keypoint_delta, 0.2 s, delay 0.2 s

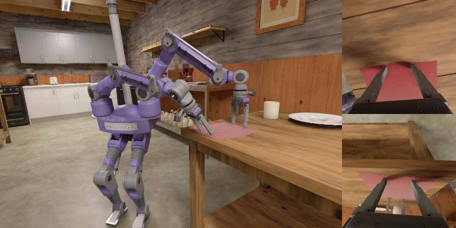R 152 255 811, 52 82 26, -45 0 89, 67. L 342 257 906, 0 100 0, 45 0 -89, 67. Camera 1021, -1 21 98, 100 4 0

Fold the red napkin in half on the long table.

R501503500494500509503500491 L501503500492500515507500486
